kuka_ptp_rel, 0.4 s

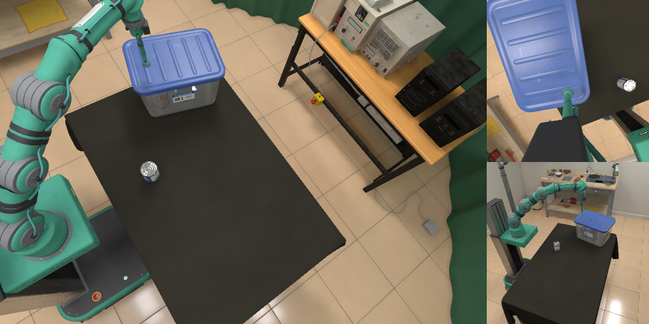R joints -32 44 4 44 -33 105 15, 659 369 320, 3 1 -100, -28 -96 -2, 40. Torso joints 594. Camera 435 -426 1259, 31 25 -92, 82 -56 13

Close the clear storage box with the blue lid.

PTP_REL {A1 0.03, A2 -2.09, A3 0.53, A4 1.89, A5 0.21, A6 -0.45, A7 0.18}
